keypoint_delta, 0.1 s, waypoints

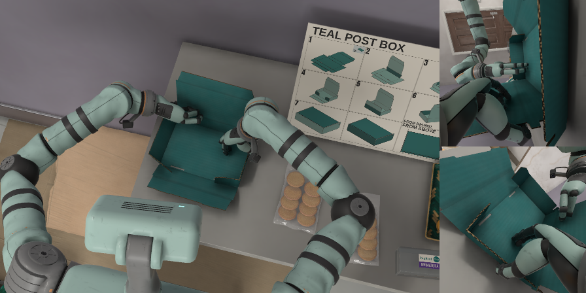R 50 1386 639, 30 95 -12, -87 32 37, 55, tips 15 15 106, 17 84 106, 4 81 105. L -74 1353 748, 59 62 51, -76 24 60, 26, tips 16 -13 90, 13 -65 92, 5 -37 63. Base. Camera 1413, 0 90 43, 100 0 0

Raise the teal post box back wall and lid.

R500506501499499500507498497t500501500i500502499m500500500 L499501500497502503504499498t502500500i500500500m500501500 B500500500
